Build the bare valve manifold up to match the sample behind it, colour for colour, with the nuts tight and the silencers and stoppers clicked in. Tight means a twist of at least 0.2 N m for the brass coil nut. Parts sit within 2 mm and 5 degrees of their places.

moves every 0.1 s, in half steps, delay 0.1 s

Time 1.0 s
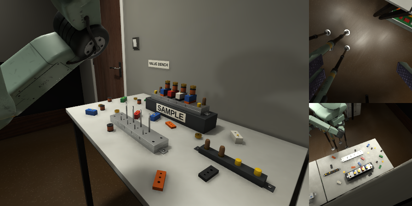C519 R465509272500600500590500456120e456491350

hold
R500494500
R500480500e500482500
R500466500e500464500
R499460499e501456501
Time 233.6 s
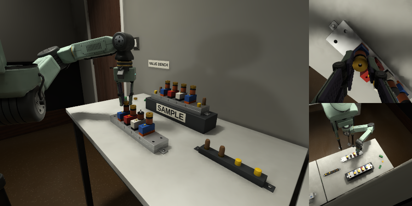C519 R469553412500600500596500473024e384510435

R500498503500618500500e500500500
R500498503498620499500e499506502
R500498503498622499500
R500498503501610498515e513538513
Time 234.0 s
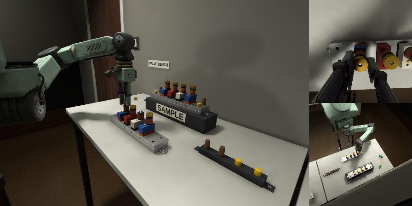C519 R469553412500600500541500409024e384513435

R500498503501568498509
R499498502500526500500
hold
R500500500500492500500
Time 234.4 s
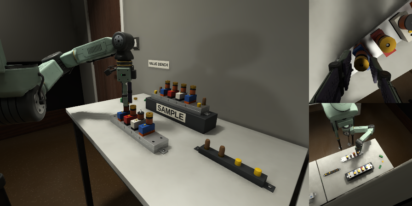C519 R469553413500600500500500400033e385516437

R500502500500450500500
R498502499500406500500
R500500500500384500500e481444479
R500498500500382500500
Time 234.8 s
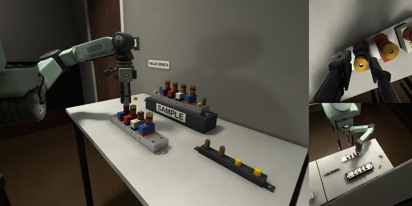C519 R469553413500600500544500410033e383509434

R500500500500378500500
R499500502500380500500e489470485
R499500502500380500500e494492495
R500500500498378499500e497498497
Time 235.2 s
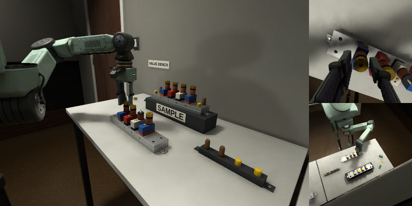C519 R469553413499600501597501476033e381502431

R500500500500378500500e499504502
R500500500500378500500e502508504
R501500498500380500500e498498499
R501498498500380500500e500498500
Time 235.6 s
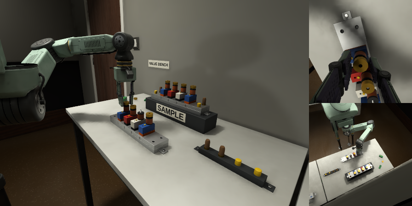C519 R469553413500600500580501560033e381502431

R500498500502380501500e502502501
R500500500500378500500e500500500
R500502500500380500500e502504501
R500500500500380500500e498496499
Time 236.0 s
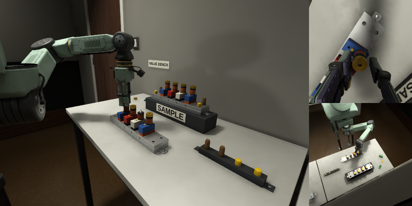C519 R469553412500600499505501600033e381502431

R500500500500378500500e500496497
R500500500500378500500e502504501
R499500502502380501500e502508504
R500500503500382500500e501496498
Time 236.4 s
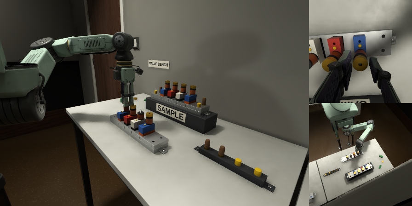C519 R469553413500600499426500567033e381502431

R500500500500378500500e500496497
R500500500500380500500e501498498
R500500500500380500500e501498498
R500500500500380500500e500498500
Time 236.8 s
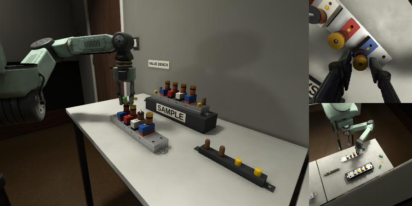C519 R469553413500600499401500486033e381502430

R498500499500380500500e499490494
R500500500500388500480
R500500500500428500500
R500500500500472500500
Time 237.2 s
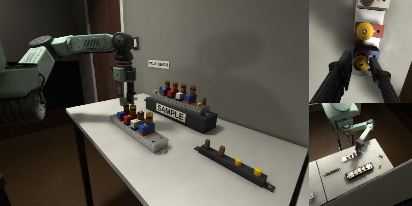C519 R469553413500600500443500418032e380497428

hold
hold
hold
hold
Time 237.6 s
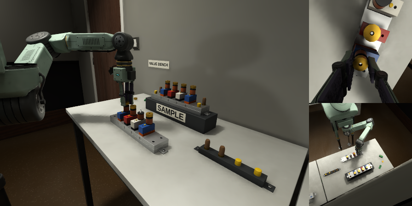C519 R469553413500600500448500415025e380496428

hold
hold
hold
R502500501500550500500e506532518
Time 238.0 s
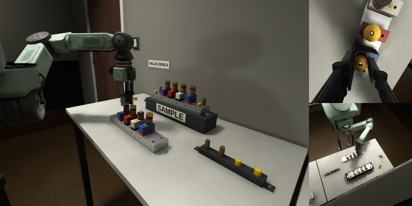C519 R469553413500600500448500415024e380496428

R502500501500600500500
R502500501500620500500
R502498501498620499500
R500498500498620499500e510540516
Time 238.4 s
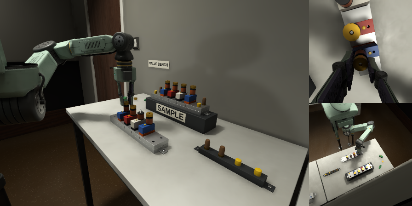C519 R469553413500600500403500476024e382508433

R500500500500622500500e508524509
R500500500500620500500e502504501
R500500500500622500500e499504502
R500498500500622500500e502502501
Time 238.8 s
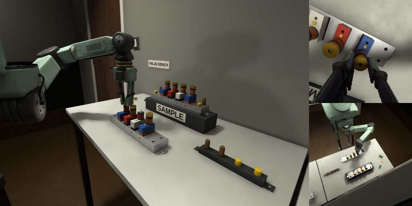C519 R469553412500600500420500560024e383510434

R500498500500620500500e497492497
R499498502500622500500e498498499
R499498502500618500500e498498499
R499498502500622500500e500502500
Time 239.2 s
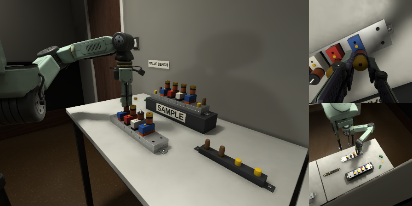C519 R469553412500600500495500600024e383510434

R499498502500622500500e502504501
R499498502500620500500e500500500
R499500502500622500500e498496499
R500500503500620500500e500498500
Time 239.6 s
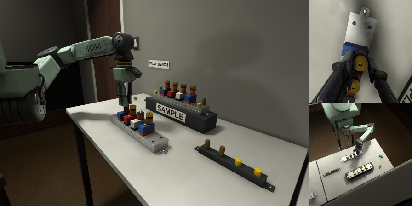C519 R469554412500600500574500567024e383511434

R500498503500620500500e501496498
R500498503500622500500e502504501
R500498503501620498500e498498499
R500498503501622498500e497494497
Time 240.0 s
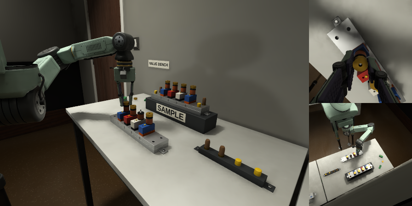C519 R469554412500600500599500486024e383511434

R500498503501622498500e500500500
R500498503501620498500e498498499
R500498503501622498500e503508503
R500496503500620500500e508524509
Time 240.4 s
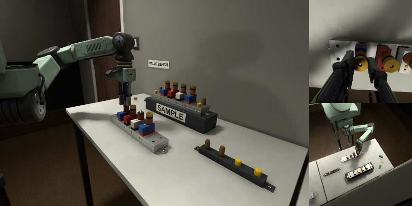C519 R469554412500600500552500415024e384511435

R502496501500614500514e503512505
R502496501498570499509
Re497494497
R500500500500504500500
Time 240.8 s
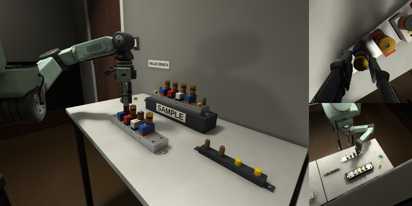C519 R469553413500600499501499400033e384513435

R500500500500492500500
R500500500500452500500
R499500502500406500500
R500500500500384500500e482442475
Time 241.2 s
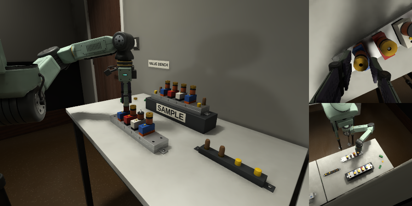C519 R469553413500600500535500406033e383508433

R500500500500382500500e490458481
R500500500500380500500e495474488
R500500500500378500500e500494497
R500500500500378500500e500502500
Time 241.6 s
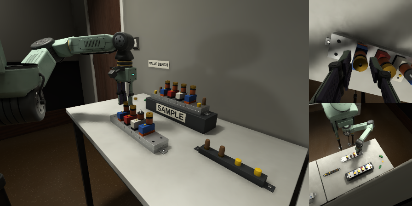C519 R469553413500600500594500466033e381501430

R500502500500380500500e499502502
R500500500500380500500e500504503
R500500500500378500500e498498499
R500500500500378500500e498496496
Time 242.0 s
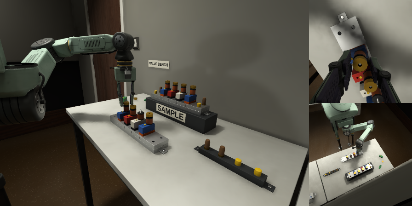C519 R469553412500600500586500551033e381502431

R500500500500380500500e500502500
R500498500500378500500e502506504
R500500500500378500500e500500500
R498500499500378500500e502504501
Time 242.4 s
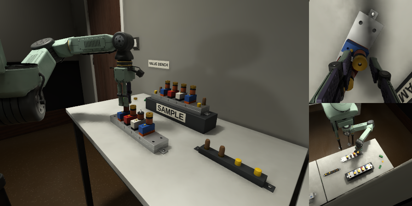C519 R469553412500600500515500599033e381502431

R497500500500380500500e498500499
R500500500500382500500e500494497
R500500500500380500500e502502501
R500500500500380500500e503506503
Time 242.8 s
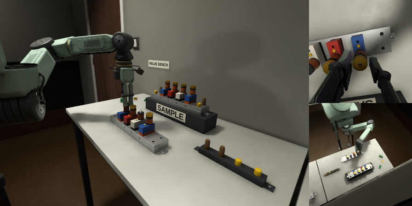C519 R469553412500600500434500575033e381502431

R500500500500378500500e501498498
R500500500500378500500e501498498
R500500500500380500500e500498500
R500500500500380500500e500498500
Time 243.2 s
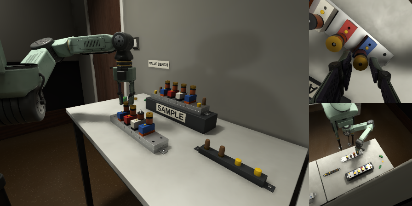C519 R469553413500600500400500496033e381502431

R500500500500380500500e501498498
R500500500500380500500e499490494
R500500500500384500480
R500500500500426500500
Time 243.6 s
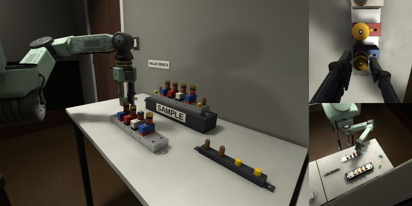C519 R469553413500600500438500422033e380498429

hold
hold
hold
hold
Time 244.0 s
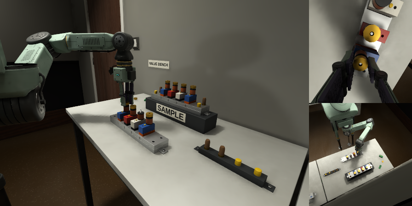C519 R469553413500600500448500415025e380496428

hold
hold
hold
hold
R502500501500548500500
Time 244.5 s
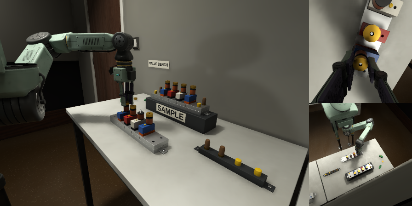C519 R469553413500600500447500415024e380497428

R502500501500598500500e513556529
R502500501500618500500
R502498501500620500500
R502500501500622500500e510536516
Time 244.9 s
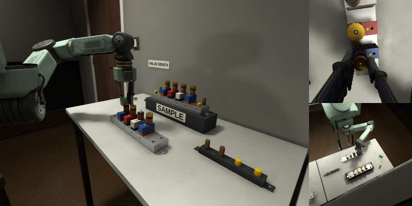C519 R469553412500600500406500465024e383508433

R502500501500622500500e508522509
R500500503500622500500e502504501
R500500503500620500500e502504501
R502500501500620500500e502502501
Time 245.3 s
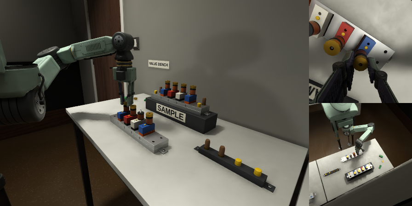C519 R469553412500600500413500550024e383510434

R502498501500624500500e500492497
R502500501500620500500e501498498
R502500501500622500500e500500500
R502500501500624500500e502502501
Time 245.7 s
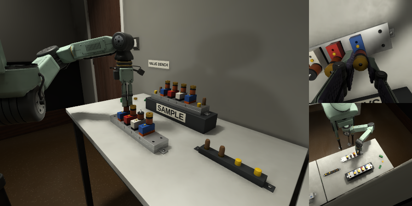C519 R469553412500600500483500599024e383510434

R500500503500622500500e503506503
R500500503500622500500e500500500
R500498503500622500500e501496498
R500498503500624500500e500494497
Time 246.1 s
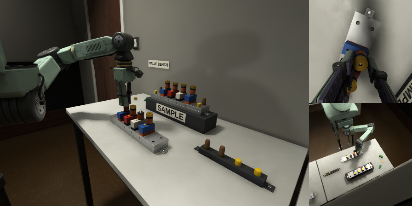C519 R469553412500600500566500575024e383511434

R500498503500620500500e498496499
R500498503500620500500e503504503
R500498503500620500500e500498500
R500498503500622500500e502504501
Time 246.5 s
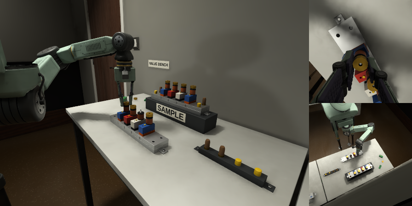C519 R469554412500600500600500497024e383511434

R500498503500622500500e500500500
R500498503500620500500e498490496
R500496503500620500500e502502501
R500498503501622498500e508526509
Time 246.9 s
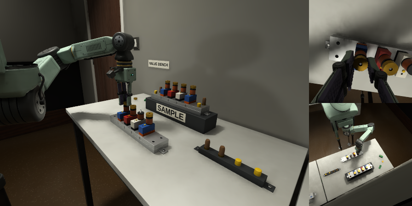C519 R469554412500600500561500421024e383511435

R500498503501612498515e505510504
R500498503500572500509
hold
hold
